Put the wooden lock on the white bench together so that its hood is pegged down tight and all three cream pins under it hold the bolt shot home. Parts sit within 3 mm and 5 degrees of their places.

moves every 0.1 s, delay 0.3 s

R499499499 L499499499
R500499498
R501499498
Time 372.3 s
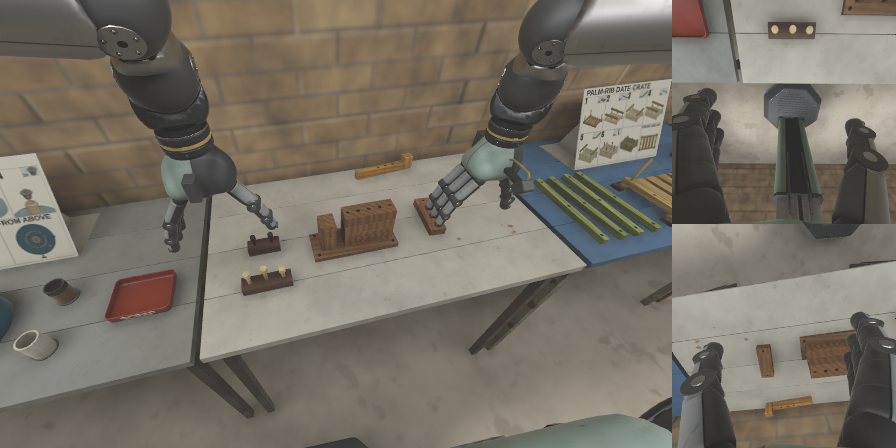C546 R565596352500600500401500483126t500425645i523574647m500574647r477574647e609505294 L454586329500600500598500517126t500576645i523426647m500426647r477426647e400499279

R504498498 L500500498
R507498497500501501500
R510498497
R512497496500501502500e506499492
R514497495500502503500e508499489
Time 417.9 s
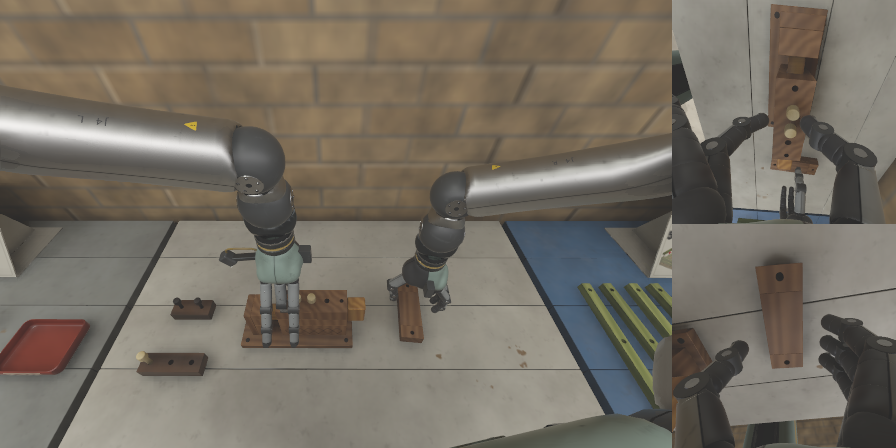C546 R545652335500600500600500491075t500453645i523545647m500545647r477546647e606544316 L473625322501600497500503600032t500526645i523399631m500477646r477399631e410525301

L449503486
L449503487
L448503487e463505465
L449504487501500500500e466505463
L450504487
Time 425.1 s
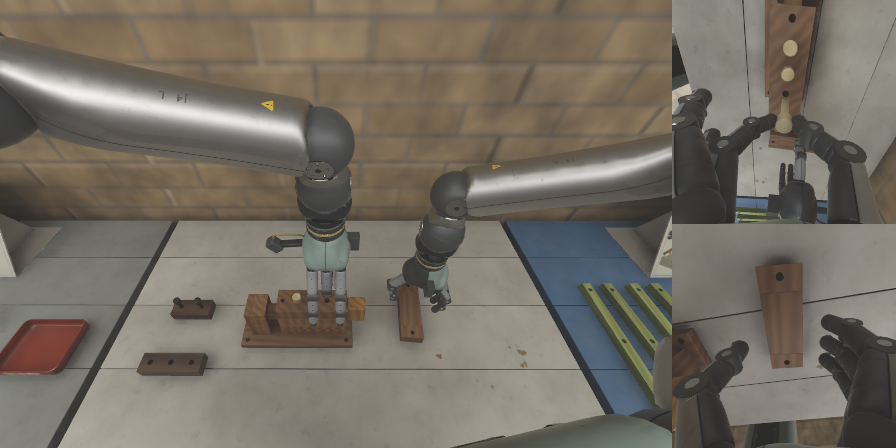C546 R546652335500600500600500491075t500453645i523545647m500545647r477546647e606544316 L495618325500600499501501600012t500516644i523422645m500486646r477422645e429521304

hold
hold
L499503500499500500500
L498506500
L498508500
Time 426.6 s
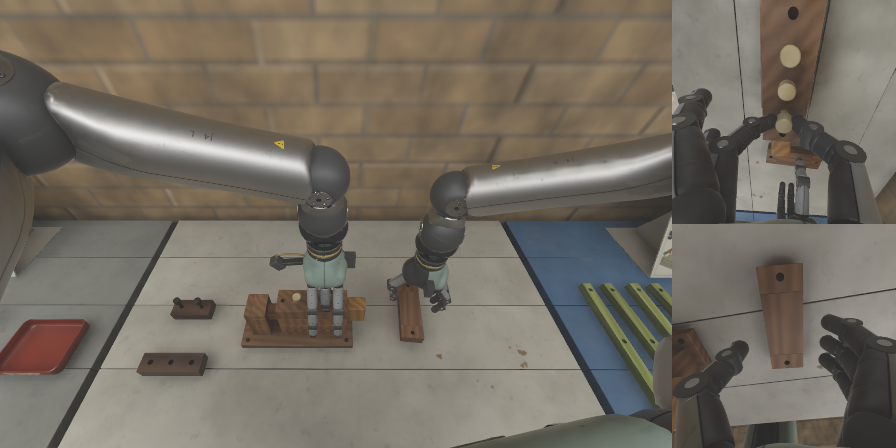C546 R546652335500600500600500491075t500453645i523545647m500545647r477546647e607544315 L495632325500600498500502600012t500515644i523422645m500486646r477422645e430529307

hold
Lt500493497m500512495
Lt500501500m500501500
Lm500499500
Lt500501500
Lt500501500
Lt500502500m500500499
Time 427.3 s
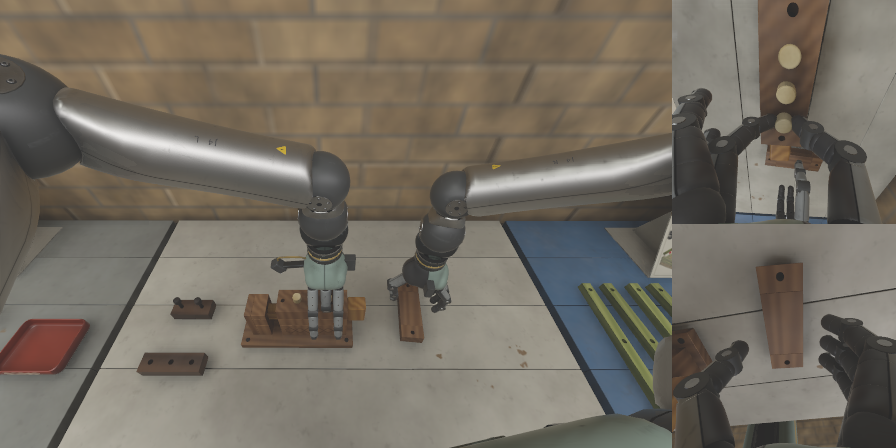C546 R546652335500600500600500491075t500453645i523545647m500545647r477546647e607544316 L495634326500600498500502600013t500516644i523422645m500485646r477422645e430530308

Lt500506501i500498499m500495500r500498499
Lt500510501i500488494m500493500r500488494
Lt500511501i500486492m500493500r500483491
Lt500511501i500486492m500497500r500486492
Lt500510501i500487491r500487491
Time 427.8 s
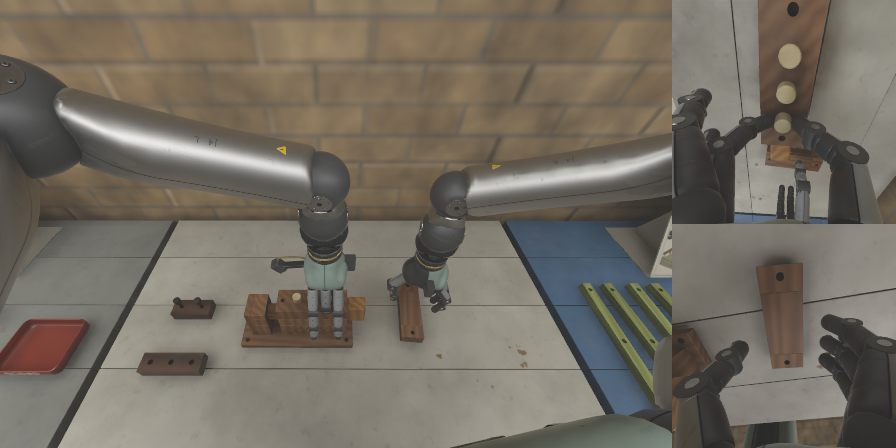C546 R546652335500600500600500491075t500453645i523545647m500545647r477546647e607544316 L495634326500600498500502600018t500517644i523421644m500482646r477421644e430530308

Li500489492r500491493
L499494499t500500501i500492494r500493494
L499484499t500496500
L491477499t500495500r500498498
L477474501i500499498r500496496
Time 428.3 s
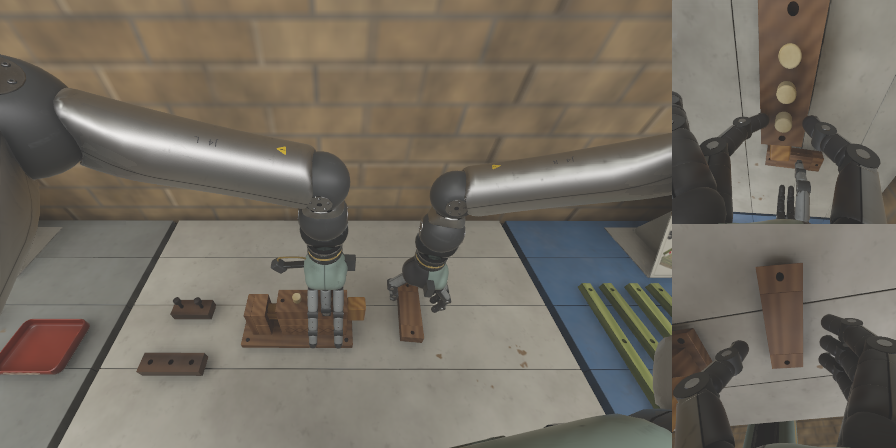C546 R546652335500600500600500491075t500453645i523545647m500545647r477546647e607544316 L495634326500600498500502600035t500529645i523400632m500477646r477400632e430530308

L463482503r500496496
L451494505i500497497
L446503505e461498487
L446503506i500496496
L446503506501499501500i500496496
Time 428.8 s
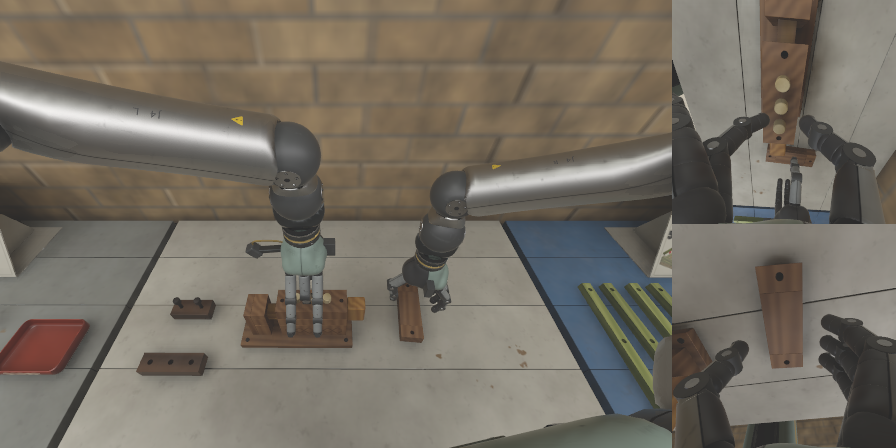C546 R545652335500600500600500491075t500453645i523545647m500545647r477546647e606544316 L483624327500600498501502600030t500525645i523401632m500477646r477400632e421524304

L447504504
L446504505501500500500
L445503506e467502479
L445503506e471501479
L445503505e474503480
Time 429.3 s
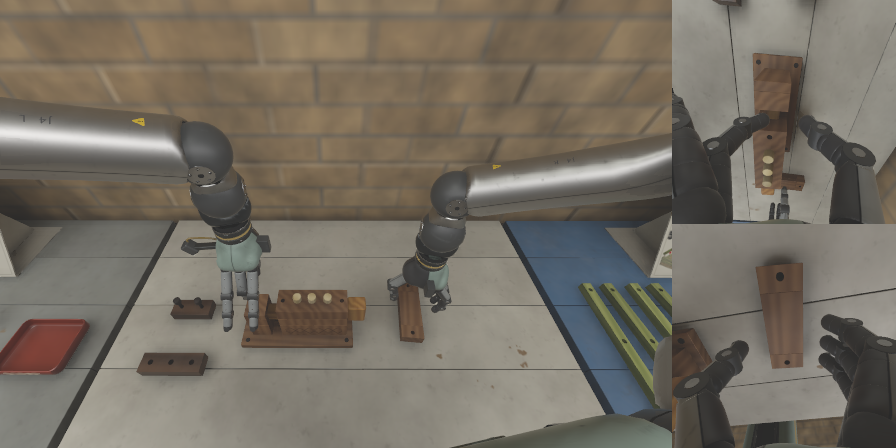C546 R546652335500600500600500491075t500453645i523545647m500545647r477546647e607544315 L454627330500600499500501600030t500525645i523400632m500477646r477401632e399524295

L449507505e478506483
L454512505501500501500e481511486
R500504499 L463519504e483521492
R500512499 L476526502e489524499
R500519500 L488530501
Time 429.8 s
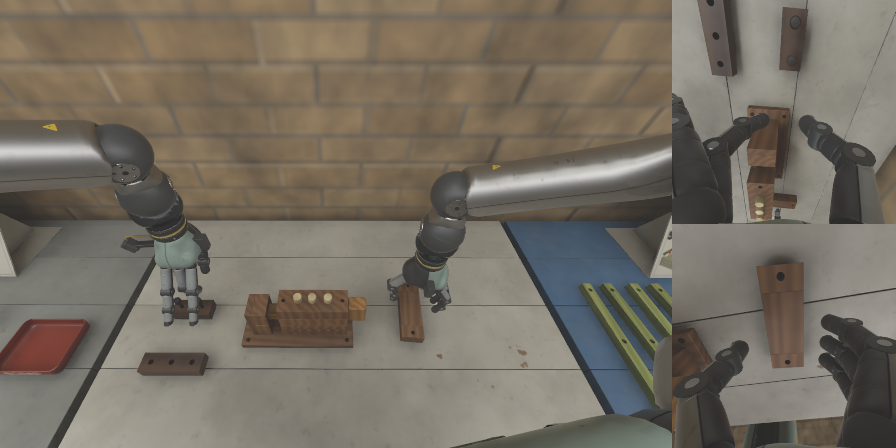C546 R546652335500600500600500491075t500453645i523545647m500545647r477546647e607544316 L425630334501600499500501600030t500525645i523400632m500477646r477401632e383525284

R500524499e497520504 L496532500
R500523499e498522503 L499529499
R501520499 L500523498
R500513499 L500515499
R500506498 L500507499
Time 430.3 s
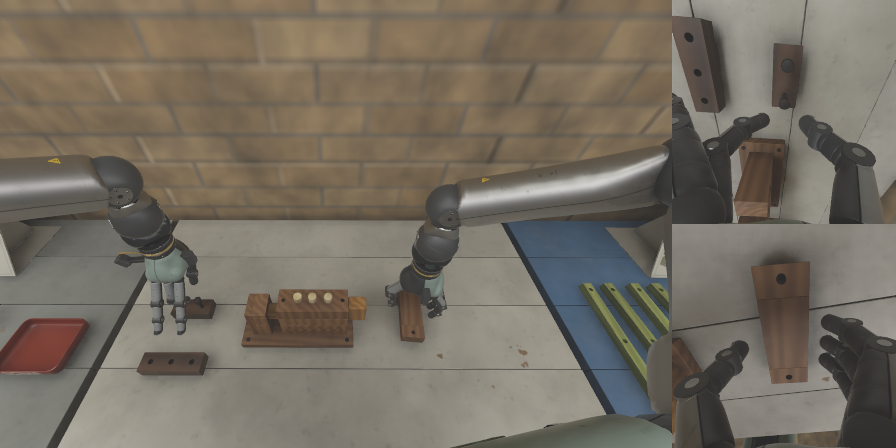C546 R546661335500600499600500491075t500453645i523545647m500545647r477546647e606548317 L416645335500600499500501600030t500525645i523400632m500477646r477401632e378536282

hold
hold
hold
hold
hold
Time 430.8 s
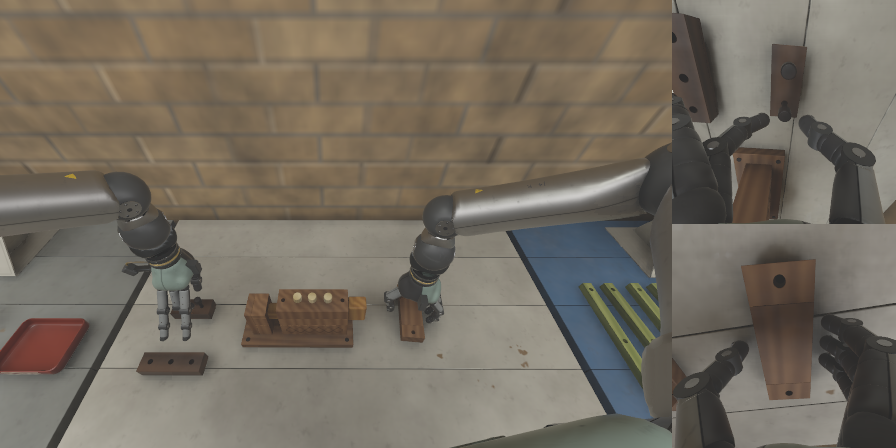C546 R546666335500600500600500491075t500453645i523545647m500545647r477546647e605553318 L416651335500600500500500600030t500525645i523400632m500477646r477401632e378540284

L501499499
L502499499
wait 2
L500499499
Rt500502500i500499500m500499500r500499500 L500500499t500498500i500497497m500501500r500497497
Rt500505500i500495500m500496500r500495500 L500504499t500495500m500504500
L499508499t500495500
Rt500504500i500495500m500496500r500495500 L499509499t500495500i500497497m500504500r500496496e499513502
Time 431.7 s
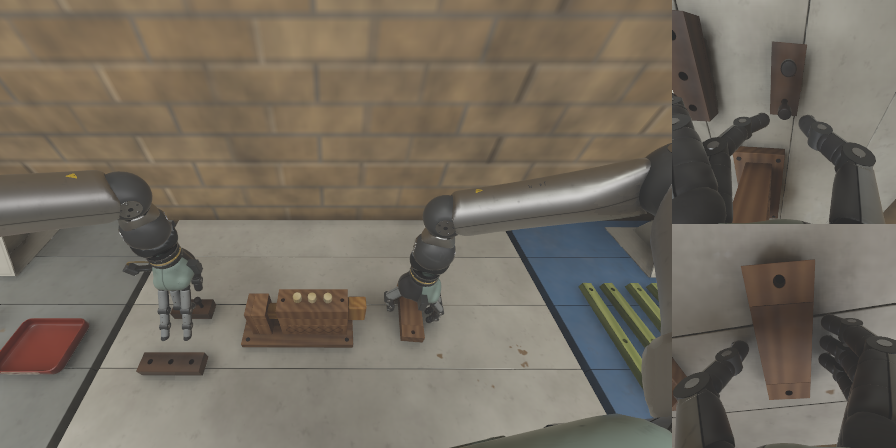C546 R546666335500600500600500491075t500453645i523545647m500545647r477546647e605553318 L416651335500600500500500600030t500525645i523400632m500477646r477401632e379540284

Rt500504500i500495500m500495500r500495500 L500509499t500495500m500504500e498515501
Rt500505500i500495500r500495500 L500506499t500495500m500504500
R501499499i500495500m500495500r500495500 Lt500495500m500504500
Rt500505500i500495500m500495500r500495500 Lt500495500m500504500
Rt500505500i500495500m500495500r500495500 Lt500495500m500505500
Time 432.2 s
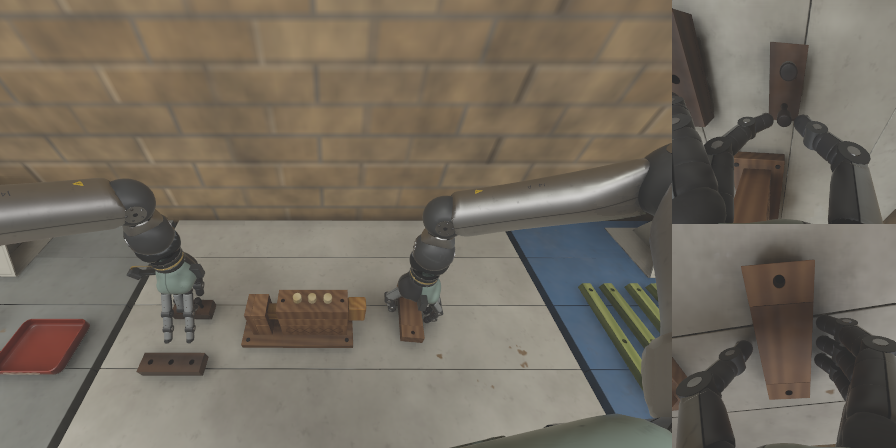C546 R546666335500600500600500491066t500458645i523540647m500541647r477540647e605553318 L416655335500600500500500600020t500519645i523401632m500482646r477402633e378544285

Rt500505500i500495500m500495500r500495500 Lt500496498i500497497m500507497r500496496
Rt500505500i500495500m500494500r500494500 Lt500488494i500499499m500520490r500499499
Rt500505500i500495500m500494500r500494500 Lt500480489i500502502m500532482r500502501
Rt500500499i500500499m500494500r500500499 Lt500478488i500505504m500533481r500504503
Rt500506499i500497499m500497499r500497499 Lt500478488i500506504r500505503
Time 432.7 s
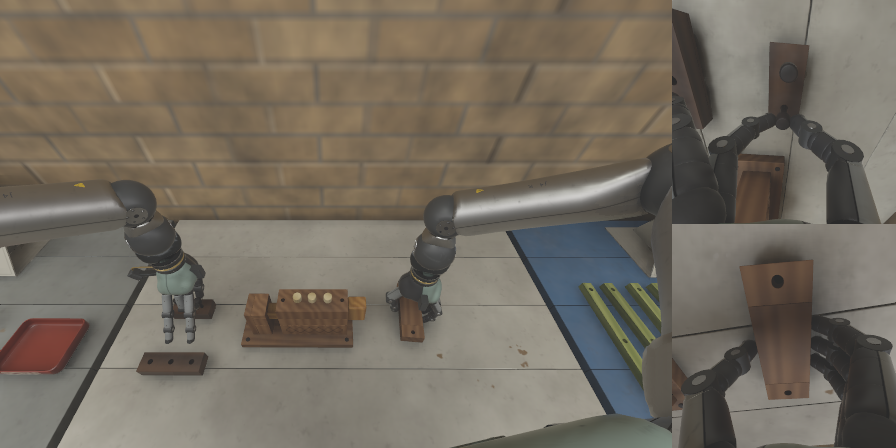C546 R546666335500600500600500491052t500464645i523533647m500534647r477533647e605553317 L416655336500600500500500600012t500515645i523401632m500485647r477402633e378545285

Rt500516496i500492498m500493498r500492498 Lt500478489i500506504m500533481r500503502
R500498499t500526493i500488498m500489497r500487498 L500497499t500479489i500505503r500501501
R500488499t500527492i500487497m500487497r500487497 L500488499i500507504
R500476500i500486497m500486497r500486497 L501478499
R500462499 L501465499i500507504r500499499
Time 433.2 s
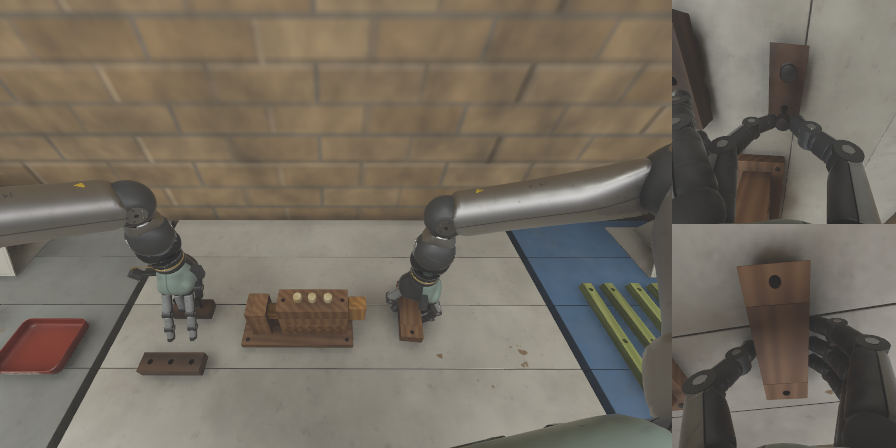C546 R546666335500600500600500491049t500464645i523531646m500531647r477531647e605553317 L416655336500600500500500600009t500513644i523408637m500486646r477410640e378545285

R499453498 L501456498i500506503
R494450498 L505452496
R490453497500501499500 L510454493i500504502e502476494
R485460497500505499500e488474504 L517454490i500504502r500497498e504475496
R481470497499510500500e482472507 L523457487e508471497
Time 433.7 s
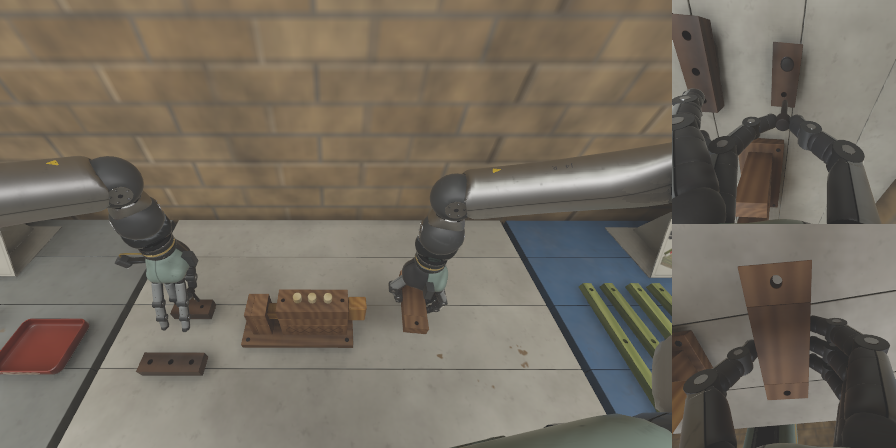C546 R546651335499600500600501491046t500467645i523531646m500531647r477531647e609546315 L416641335500600500500500600009t500513644i523417643m500486646r477413641e376538281

R479478496499514500500e480478508 L527461484e511469497
R478484495500518500500e481488509 L528467482e513470497
R477488495500519500500e481493509 L522475485e513474497
R477490495500519500500e478489509 L515482490e509483498
R476491495500519500500e476485508 L508491495e504493500
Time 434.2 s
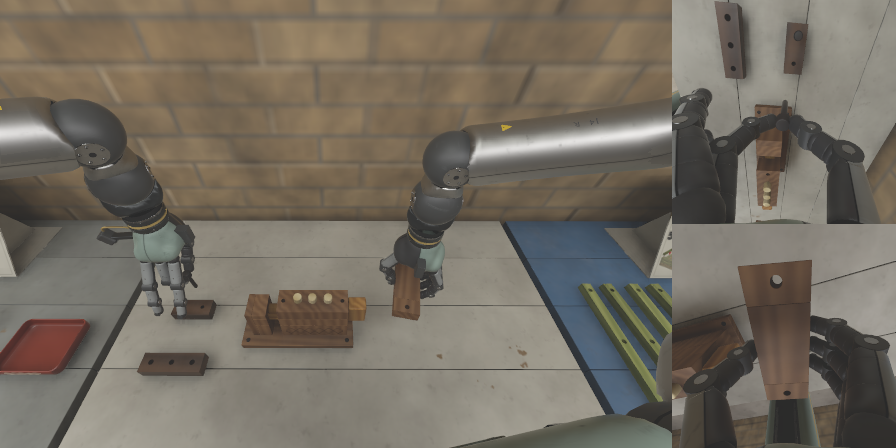C546 R538633334500600500598500481046t500467645i523531646m500531647r477531647e603533316 L425620331500600501500499600009t500513644i523422645m500486646r477414642e379523278

R475493495500519500500e476489508
R474494495500519500500e476495509
R474494495500519501500e477498509
R476494495500519501500
R476495494500519500500
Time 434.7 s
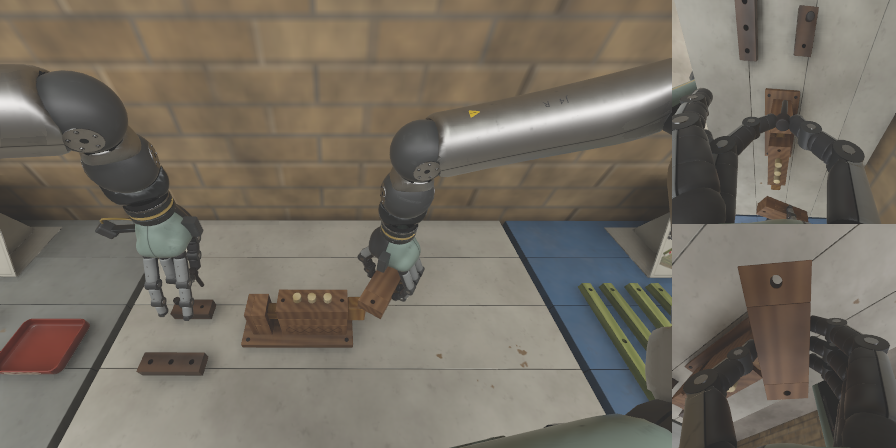C546 R524627331500600500583500444046t500467645i523531646m500531647r477531647e591527321 L433610326500600500500500600009t500513644i523422645m500486646r477414642e383515277

R476495494500519500500
R476494495500519500500
R476494496500519500500e474490502
R476494495500519500500e473486500
R476493495500519500500e475493501
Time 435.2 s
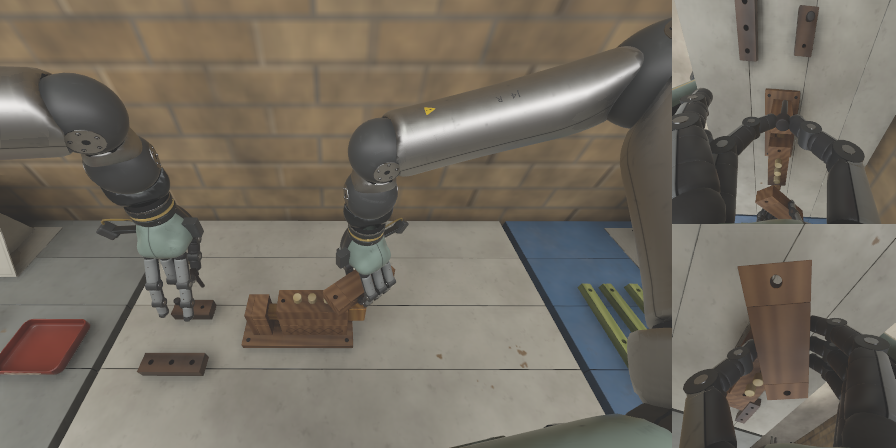C546 R510625329500600500558500418046t500467645i523531646m500531647r477531647e579527325 L433610326500600500500500600009t500513644i523422645m500486646r477414642e383515277

R476494495500519500500e477500503
R476495496500519501500e477502503
R477496496500518501500 L501499499
R480499495500515500500
R484504496501511500500
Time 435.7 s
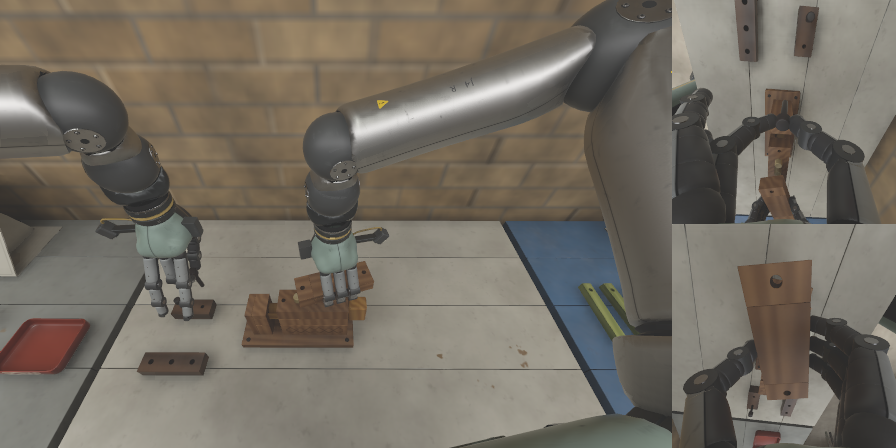C546 R497622327500600500524499403046t500467645i523531646m500531647r477531647e565522326 L433610326500600500500500600009t500513644i523422645m500486646r477414642e383515277

R491511497501506500500
R497514498
R501510499
R501503499500500501500
hold
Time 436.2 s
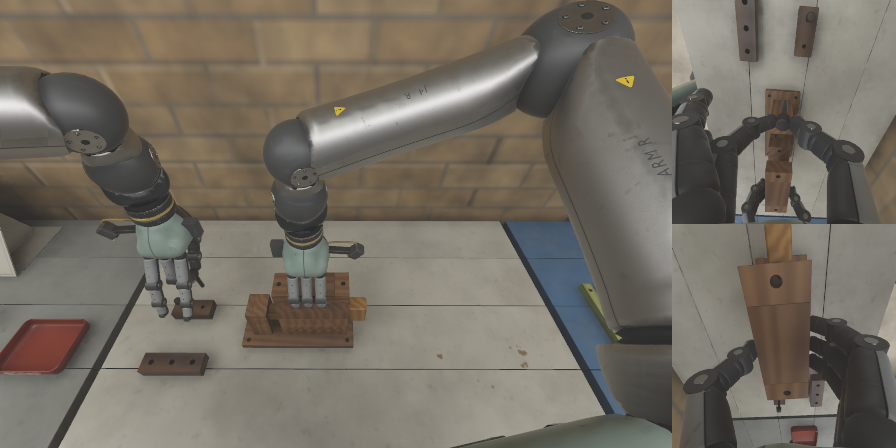C546 R487624325500600500500500400046t500467645i523531646m500531647r477531647e556525327 L434610325500600500500500600009t500513644i523422645m500486646r477414642e383515277

hold
hold
hold
R502499499
R503499499
hold
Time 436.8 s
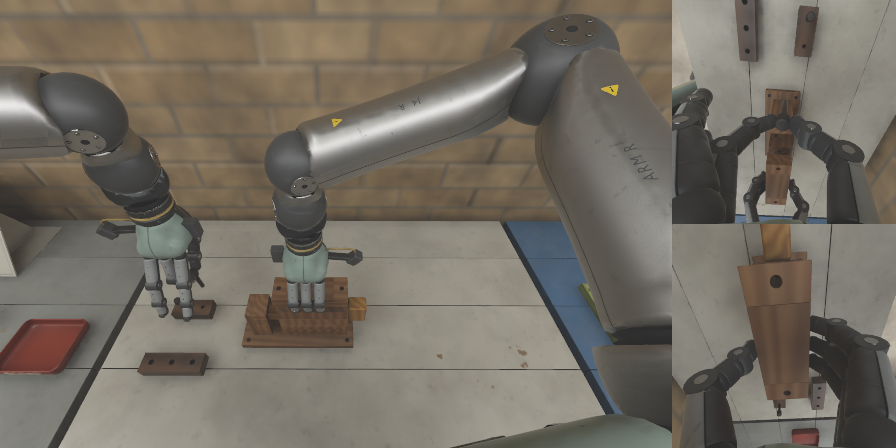C546 R487627325500600500500500400046t500467645i523531646m500531647r477531647e555527328 L433610325500600500500500600009t500513644i523422645m500486646r477414642e383515277

hold
hold
R501502499
R501506499499500500500
R501508499
R501509499
